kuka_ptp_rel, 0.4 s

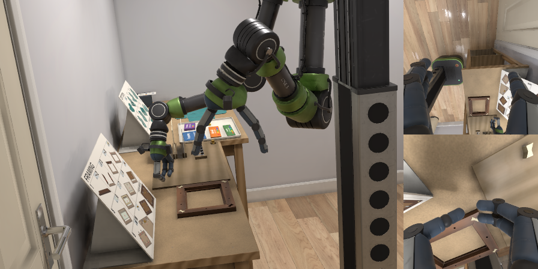R joints -1 13 67 34 -71 103, 545 -168 851, -6 -9 -99, -35 -93 11, 18, tips 0 -18 130, 12 17 130, -12 17 130. L joints 54 6 129 37 -108 138, 358 496 1157, 2 2 -100, 99 -14 2, 126, tips 0 75 145, 12 -74 147, -12 -74 147. Torso joints 792. Base. Camera 446 1558 1502, -3 -96 -28, -99 6 -11

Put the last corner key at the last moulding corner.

R: PTP_REL {A1 8.90, A2 6.21, A3 -10.31, A4 1.30, A5 -6.91, A6 -19.17}
R: GRIP(18.3)
